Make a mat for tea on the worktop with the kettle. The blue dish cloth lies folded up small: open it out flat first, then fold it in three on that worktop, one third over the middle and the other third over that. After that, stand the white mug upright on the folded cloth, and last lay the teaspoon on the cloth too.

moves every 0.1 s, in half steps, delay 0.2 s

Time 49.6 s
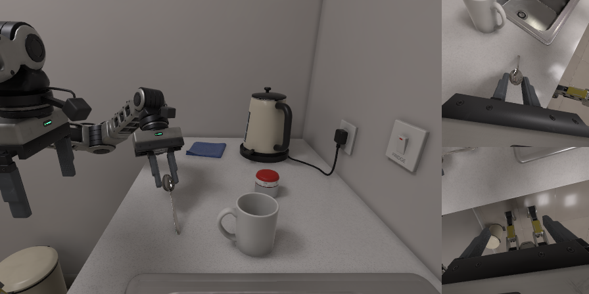C521 R432555338500600500502500400110e429515267 L471575378528577442410500456027e404571443

L493540517
L495534511
L497528507
L498526506
L498526506
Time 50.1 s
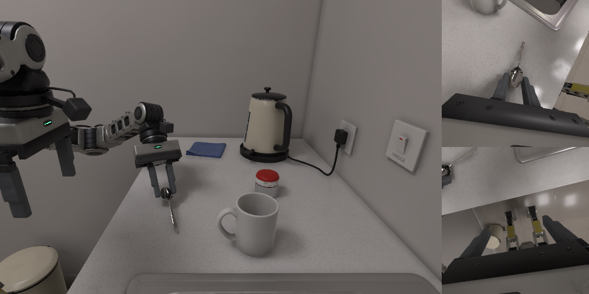C521 R432556338500600500502500400110e429515267 L469585382528577442410500456027e397574446

L498514504
hold
L500500500
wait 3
L500500500500500500513
hold
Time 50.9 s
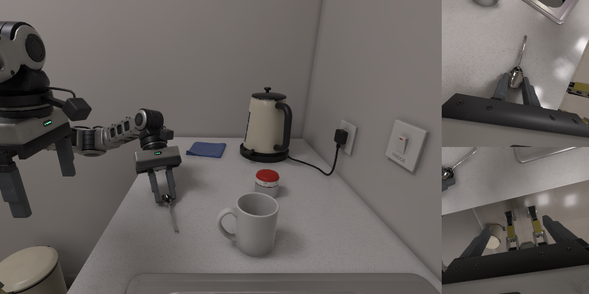C521 R432556338500600500502500400110e429515267 L469588383528577442410500456027e396575446

hold
hold
L499496502
L495472507506504500500
L493446517514508502506
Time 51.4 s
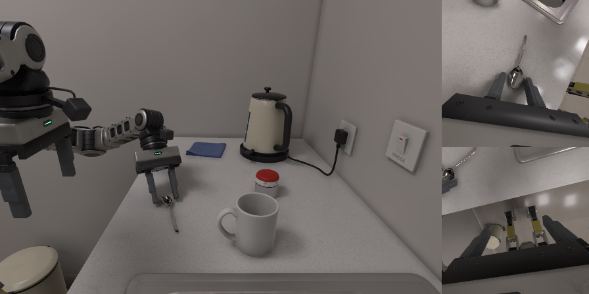C521 R432556338500600500502500400110e429515267 L469588383528577442410500456040e396575446

L496440535521510502500
L505448556526514505503
L515468582533518505500
L525486600539522506503e525450497
L528496609541522506500e520434504
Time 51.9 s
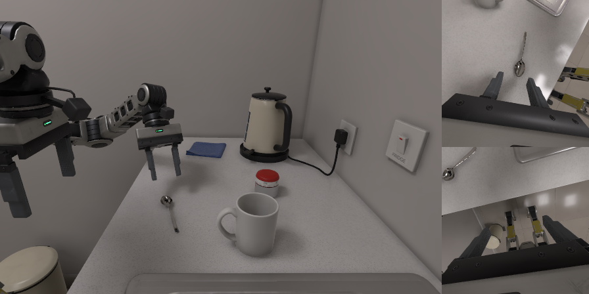C521 R432556338500600500502500400110e429515267 L470575396520588457405506468049e403564446

L530496610542522504503e515428506
L531496613542522504500e516440498
L532494614542522504503e516448492
L532496614542520504500e518454488
L532496614540520504500
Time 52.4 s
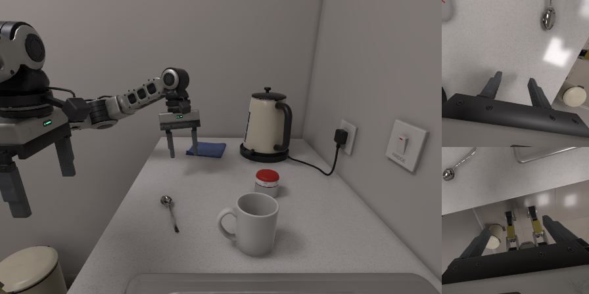C521 R432556338500600500502500400110e429514267 L478574426509599490401508492058e408548446

L533502612538520503500
L531508611536518502500
L531512611532516502500
L531516606527516503500
L528516592523514501500
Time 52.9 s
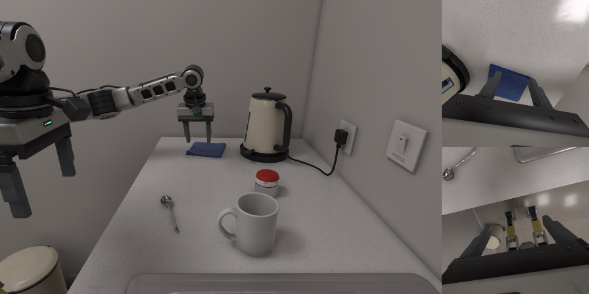C521 R432556338500600500502500400110e429514267 L486574456505598521401503511058e414541441

L524514573520510500500
L515508541513506499500
L507504514
hold
hold
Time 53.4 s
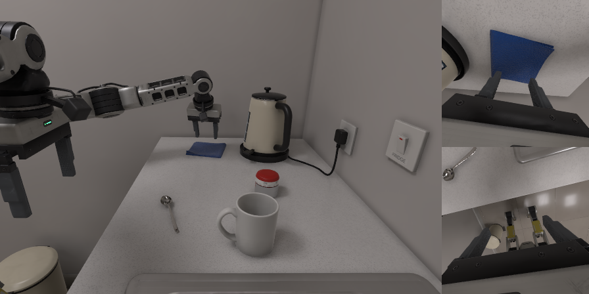C521 R433556338500600500502500400110e429514267 L490577472506594534402500519058e418538435

hold
hold
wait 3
L501522498
L500542500
L500544500
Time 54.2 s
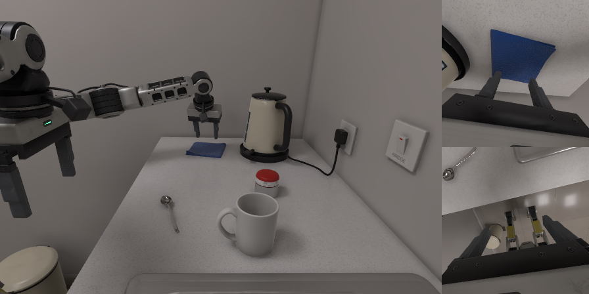C521 R432555338500600500502500400110e429514267 L490579472507594534402500519058e418540435

L500532500
L500526500
L499524502
L500516500
hold
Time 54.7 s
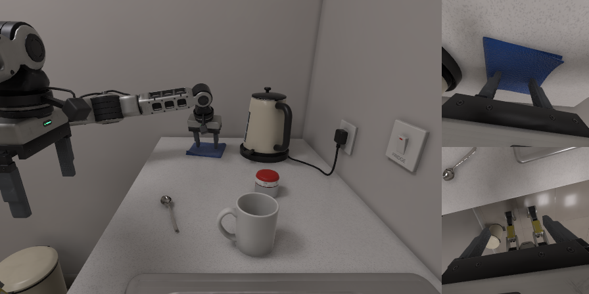C521 R432556338500600500502500400110e429514267 L490588472506594534402500519058e417545437

hold
hold
L500504500
L500508500
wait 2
L481508488491496501500
L461510475484490502500
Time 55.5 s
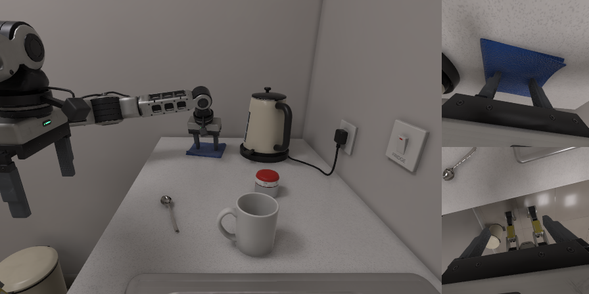C521 R432555338500600500502500400110e429514267 L490589472507594534402500519058e417545437

L446510473481488503500
L443508470480488502500e449508548
L442508469480488502500
L442508467479488504500
L444508468479488504500
